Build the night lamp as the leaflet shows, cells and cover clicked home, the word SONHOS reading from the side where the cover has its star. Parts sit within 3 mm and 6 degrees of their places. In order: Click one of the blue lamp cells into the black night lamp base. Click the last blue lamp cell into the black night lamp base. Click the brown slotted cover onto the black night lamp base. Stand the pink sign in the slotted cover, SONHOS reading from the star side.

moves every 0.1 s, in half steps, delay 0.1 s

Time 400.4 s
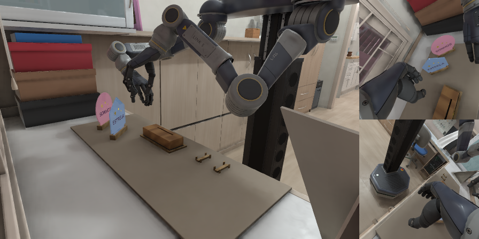C519 R453559485500600499584500446074t515502624i521591625m504591625r488591622l473590609e480506552 L463535426501600500600499505024t515473625i521434625m504433625r488433621l472431609e540529388

R467492569501542502500 L419500565501518502500
R476494552500532500500 L419500565501518502500
R485494537500522500500e519492518 L420502564500518503500
R493496519e507492508 L420504564500518503500
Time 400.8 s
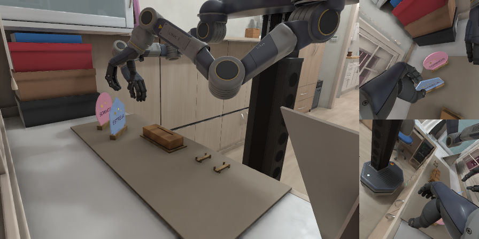C519 R447558497500600499568499426074t515502624i521591625m504591625r488591622l473590609e488506559 L445535441501600499600499491024t515473625i521434625m504433625r488433621l472431609e528518399

R500498506501504502500 L420504564503516503500
L426506559503516503500
L435508551500514503500
L451508538500510503500
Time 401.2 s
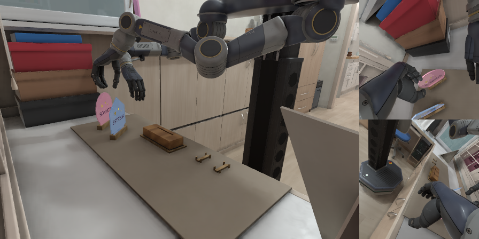C519 R447558498499600500566500425074t515502624i521591625m504591625r488591622l473590609e488506559 L428537454501600499598499480024t515473625i521434625m504433625r488433621l472431609e521505415

L467506526500508503500
L484504512
hold
hold
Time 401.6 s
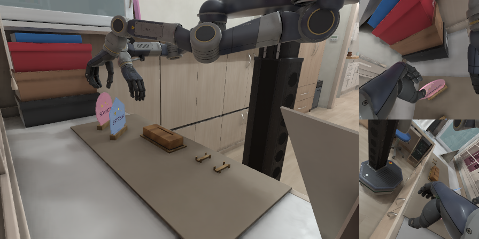C519 R447558498499600500566500425074t515502624i521591625m504591625r488591622l473590609e488506559 L423538459501600499597499476024t515473625i521434625m504433625r488433621l472431609e520499422

hold
hold
hold
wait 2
R503496497 L506498495
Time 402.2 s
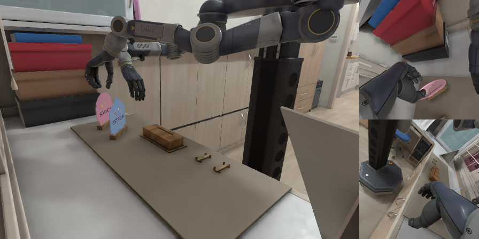C519 R447558498499600500566500425074t515502624i521591625m504591625r488591622l473590609e488506559 L423538458500600499597500476024t515473625i521434625m504433625r488433621l472431609e520499422

hold
hold
hold
L504514499501492502500
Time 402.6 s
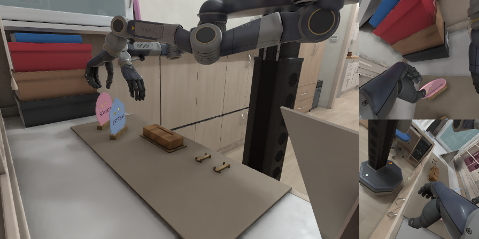C519 R447557497499600500566500425074t515502624i521591625m504591625r488591622l473590609e488506559 L423538458500600499597500476024t515473625i521434625m504433625r488433621l472431609e520499421

L502532496501486502500t500495500i500503500m500504500r500504500l500504500
L502546496500488500500i500504500m500505500r500505500l500505500
L503548497500492500500t500495500i500504500m500505500r500505500l500505500
L504548499t500495500i500504500m500505500r500505500l500505500
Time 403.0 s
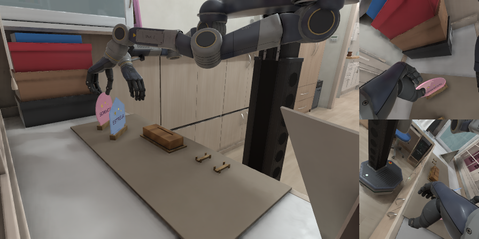C519 R447557497499600500566500425074t515502624i521591625m504591625r488591622l473590609e488506559 L423547457500600500599500485015t515468625i521438625m504438625r488437622l472436609e521504422

R504498499 L503538500t500495500i500504500m500505500r500505500l500505500
L504522499t500495500i500504500m500505500r500505500l501505500
Lt500495500i500504500m500505500r500505500l501505500
Lt500495500i500504500m500505500r500505500l500505500
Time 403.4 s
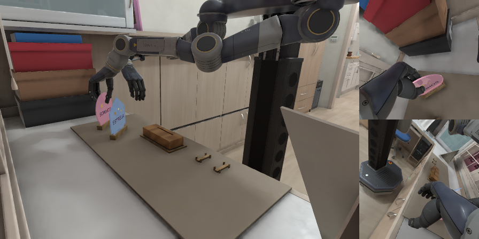C519 R447557497499600500566500425074t515502624i521591625m504591625r488591622l473590609e488506559 L423553457500600500599500485004t515462625i521442625m504444625r488443622l473442609e521506422

Lt500495500i500505500m500505500r500505500l500505500
Lt500500499i500505500m500500499r500504500
Li500505500m500499499r500500499
L504496499t501489496i500502498m500503498r500502499l500503500
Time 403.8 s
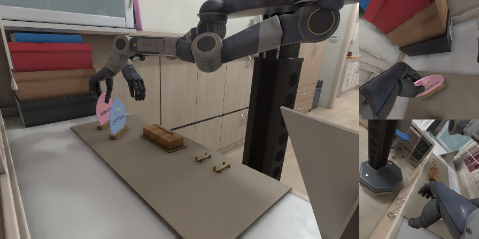C519 R447557497499600500566500425074t515502624i521591625m504591625r488591622l473590609e488506559 L423553457500600500599500485002t515463625i521447626m504445625r488447622l472447609e521505422

L504480499t501480493i500505497m500506498
L506462500500498500500t502475491i499508496m500507498r500502499
L508448503500496500500i499509496r501504499l501502499
L514442504500492500500t502478492r501504498
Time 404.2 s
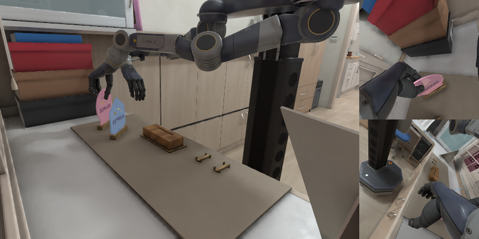C519 R447557497499600500566500425074t515502624i521591625m504591625r488591622l473590609e488506559 L423546457500600500599500486000t516459624i521444626m503446625r487448621l472449609e521504421

L524432506500486500500t501481492i499513495m501507497
L531420508500482500500r500502499e495480485
L541412504500480500500r500501500l500499500
L554410495500478500500
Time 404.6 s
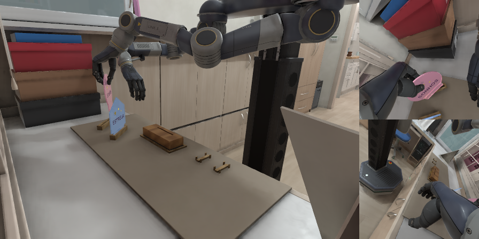C519 R447557497499600500566500425074t515502624i521591625m504591625r488591622l473590609e488506559 L429530459500600500600500499000t516459624i520444626m504447625r488449621l473450608e520501418

L567422482500478500500
L576438469502478499500
L584464456500478497500
L588488445500478497500
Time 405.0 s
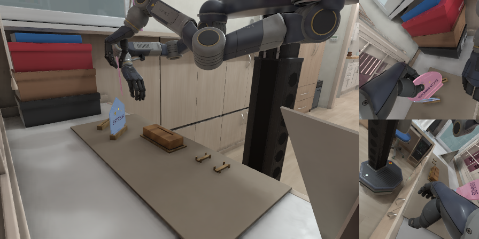C519 R447557497499600500566500425074t515502624i521591625m504591625r488591622l473590609e488506559 L445516453499600501599501516000t516459624i520444626m504447625r488449621l473449608e521504409

L585508439499476498500
L583522436499476498500e526546448
L578536438500478497500e533550450
L574544436500478497500e539554456
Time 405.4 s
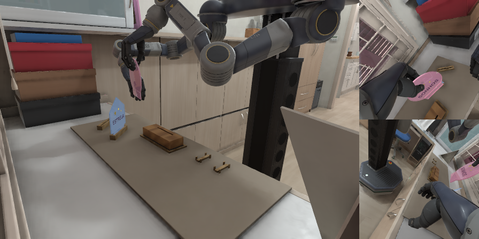C519 R447557497499600500566500425074t515502624i521591625m504591625r488591622l473590609e488506559 L462521439499600500595501533000t516459624i520444626m504447625r488449621l473449608e527515397

L573548437500478497500t500481492m501507496l500499500e545556461
L570552440500478497500e549556465
L562552446499480498500e549552471
L553548454499482498500e546546476
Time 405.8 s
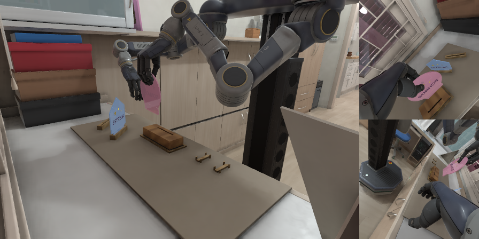C519 R447557497499600500566500425074t515502624i521591625m504591625r488591622l473590609e488506559 L476532427499600501588501548000t516459624i520444626m504447625r488449621l473448608e538528389

L541536465500486497500
L532526475500490497500
L518514487t499482493i500514494l500499500
hold
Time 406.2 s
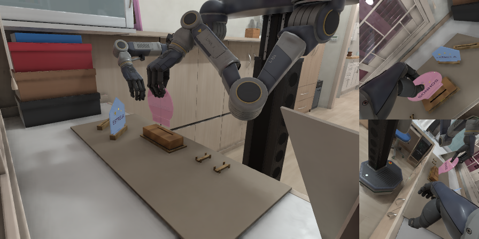C519 R447557497499600500566500425074t515502624i521591625m504591625r488591622l473590609e488506559 L483538421500600501584500554000t516459624i520444626m504447625r488449621l473448608e545534387

L503498500
hold
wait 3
L501500502
hold
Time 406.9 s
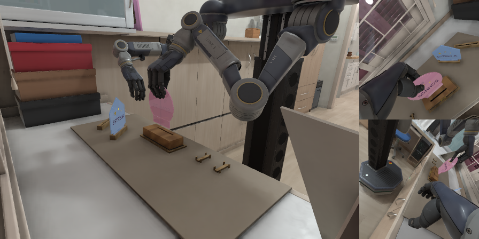C519 R447557497499600500566500425074t515502624i521591625m504591625r488591622l473590609e488506559 L483538421500600501584500554000t516459625i521445625m504447625r488449621l473447608e545534387

hold
hold
L508504506494502500500
L513508515489502499500e494494500
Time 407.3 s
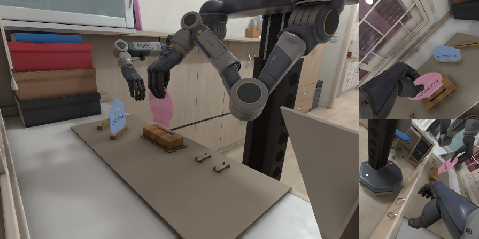C519 R447557497499600500566500425074t515502624i521591625m504591625r488591622l473590609e488506559 L483538422501600499584500554000t516459625i521445625m504447625r488449621l473447608e544534387

L514508519489504499500e484470482
L513508515490504498500e480452465
L511510506493502498500e488466474
L507508502e496488493
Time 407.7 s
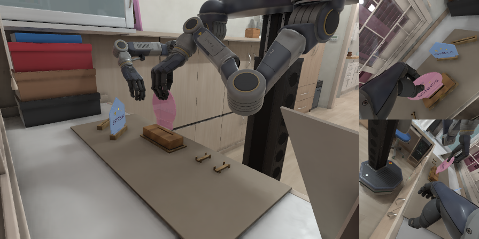C519 R447557497499600500566500425074t515502624i521591625m504591625r488591622l473590609e488506559 L486541425502600491585503552000t516459625i521445625m504447625r488449621l473447608e541527382

L504508502
L503508500i500512495m500508496l499499500
hold
hold
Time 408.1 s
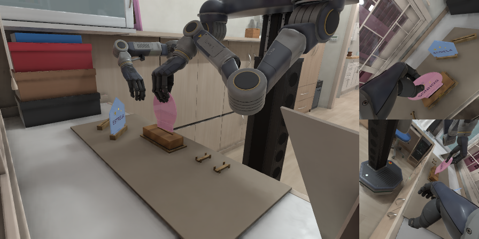C519 R447557497499600500566500425074t515502624i521591625m504591625r488591622l473590609e488506559 L486542425502600491586503552000t516460625i522445625m504447625r488449621l473446608e542527382

hold
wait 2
L504500499499498498500
L505498496499496496500e492486497
L503498497500496497500e490484495
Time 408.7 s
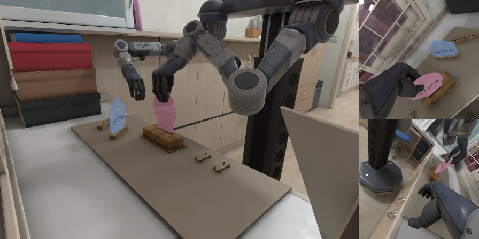C519 R447557497499600500566500425074t515502624i521591625m504591625r488591622l473590609e488506559 L486543425503600491585502553000t516460625i522445625m504447625r488449621l472446608e541526382

L502502499e496492495
L503504500
L501504502
L500504503
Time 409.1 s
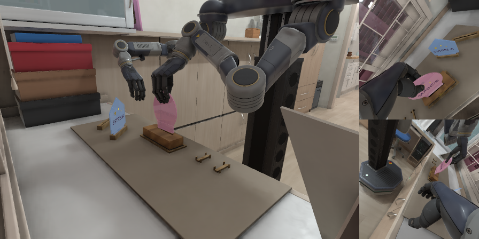C519 R447557497499600500566500425074t515502624i521591625m504591625r488591622l473590609e488506559 L486543424504600491584502554000t516460625i522445625m504447625r488449621l472446608e541526382

L498502507
L498502507
L501504502
L503508497501500502500
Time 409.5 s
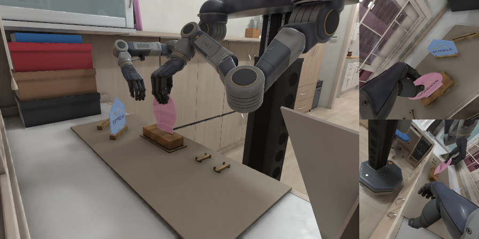C519 R447557497499600500566500425074t515502624i521591625m504591625r488591622l473590609e488506559 L485544426504600491584502554000t516460625i522445625m504447625r488449621l472446608e541526382

L506508495503500503500
L507508496504500505500
L507508496
L508508493503500503500
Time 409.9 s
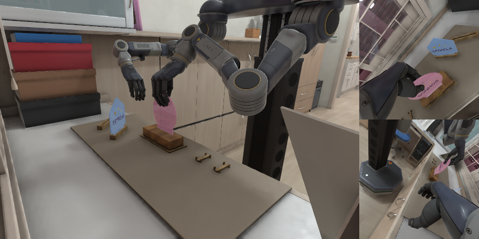C519 R447557497499600500566500425074t515502624i521591625m504591625r488591622l473590609e488506559 L486546425502600493584502554000t516460625i522445625m504447625r488449621l472446608e543528381

L506508495503500503500
L506508495504500502500
L507508496504500502500
L507508496503500503500
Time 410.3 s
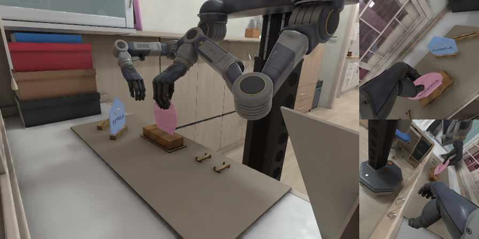C519 R447557497499600500566500425074t515502624i521591625m504591625r488591622l473590609e488506559 L487548424501600495584502554000t516460625i522445625m504447625r488449621l472446608e547530380

L503508497i498512495m501509495
L502508499
hold
hold
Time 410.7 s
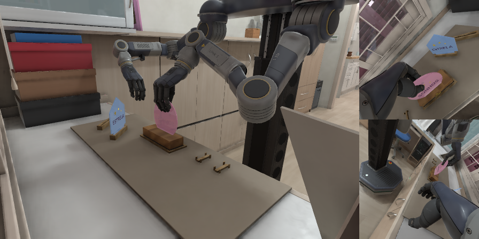C519 R447557497499600500566500425074t515502624i521591625m504591625r488591622l473590609e488506559 L487550424499600496584503554000t516460625i521445625m504447625r488449621l472446608e548532379

Lt499484494i499510496m500507496
Lt499493498i500504499m500503499
Lt500501500i500499500m500499500r500499500
L503496500t500502500i500498500m500498500r500498500l500498500
L503480500t500503500i500497500m500497500r500496500l500496500
L503462500t500503500i500496500m500496500r500495500l500495500
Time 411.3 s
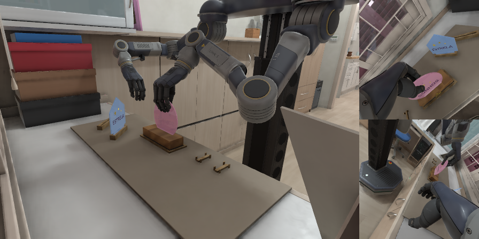C519 R447557497499600500566500425074t515502624i521591625m504591625r488591622l473590609e488506559 L487549424499600496584503554004t516462625i521443626m504445625r488447621l472444608e547531380

L504452499t500510500i500491500m500490500r500492500l498490501
L505450493t499512499i500490500m500488500r500487500l500488501e479472494
L510460475500504500500r500490500l500491500
L520476453500510500500r500493500l501494500
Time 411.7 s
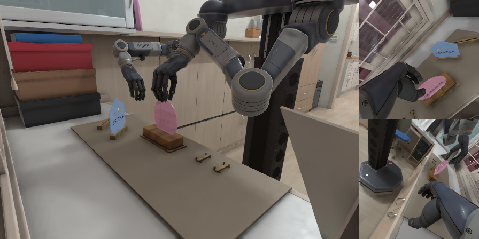C519 R447557497499600500566500425074t515502624i521591625m504591625r488591622l473590609e488506559 L488539421499600496585503553026t515473624i521433626m504433625r488434621l472432609e544526378

L530498431502516499500t500501500
L534514417503520500500
L536526413503520500500e610532447
L537534415502520499500e616530460
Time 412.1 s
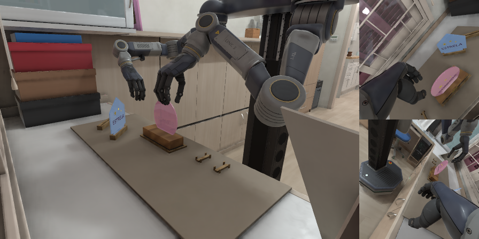C519 R447557497499600500566500425074t515502624i521591625m504591625r488591622l473590609e488506559 L494541405499600498591502541028t515475624i521432626m504432625r488432621l472429609e563532366

L536540416502520499500e621532477
L533544422503520500500e617530494
L529544430503516500500
L524544442502514499500
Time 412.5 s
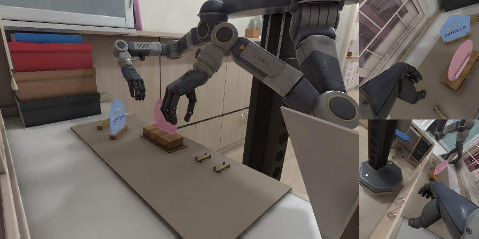C519 R447557497499600500566500425074t515502624i521591625m504591625r488591622l473590609e488506559 L501551388499600499596501527028t515475624i521432626m504432625r488432621l472429609e588538365

L518538460502512499500
L512530474500508500500
L507516486
hold
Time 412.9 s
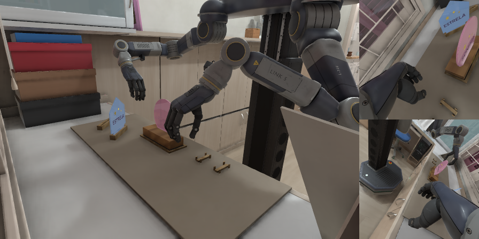C519 R447557497499600500566500425074t515502624i521591625m504591625r488591622l473590609e488506559 L503557381500600500598500521028t515475624i521432626m504432625r488432621l472429609e597541367

L503500500500500500500
hold
hold
hold
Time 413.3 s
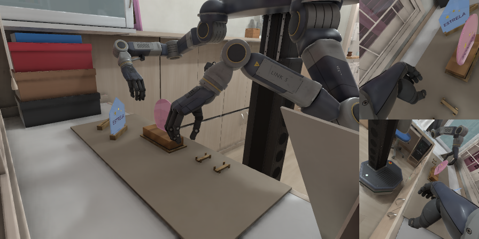C519 R447557497499600500566500425074t515502624i521591625m504591625r488591622l473590609e488506559 L504557381500600500598500521028t515475624i521432626m504432625r488432621l472429609e597541367

hold
hold
hold
hold
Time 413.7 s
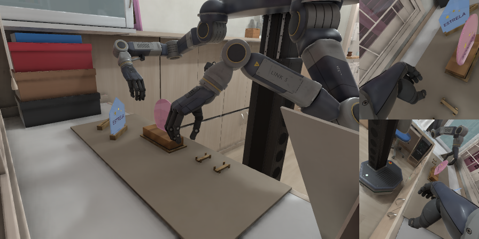C519 R447557497499600500566500425074t515502624i521591625m504591625r488591622l473590609e488506559 L504557381500600500598500521028t515475624i521432626m504432625r488432621l472429609e597541367

done
